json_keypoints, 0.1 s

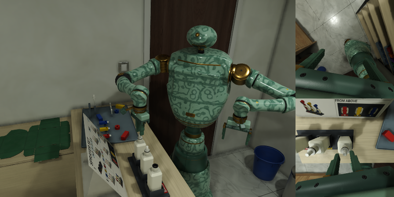R 514 -172 1056, 0 0 -100, -54 -84 0, 29. L 270 282 991, 0 0 -100, 0 -100 0, 110. Base. Camera 1371 265 1694, -82 -38 -42, -42 91 1
{"right": {"points": [514.4, -171.8, 1176.1, 527.4, -151.4, 1056.1, 501.1, -192.2, 1056.1]}, "left": {"points": [269.7, 282.3, 1111.3, 269.6, 217.3, 991.3, 269.5, 347.3, 991.3]}, "base": [0.0, 0.0, 0.000]}

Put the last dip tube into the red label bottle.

{"right": {"points": [514.4, -171.7, 1190.2, 527.4, -151.3, 1070.2, 501.0, -192.1, 1070.2]}, "left": {"points": [269.4, 282.1, 1111.4, 269.3, 217.1, 991.4, 269.3, 347.1, 991.4]}, "base": [0.0, -0.2, 0.000]}
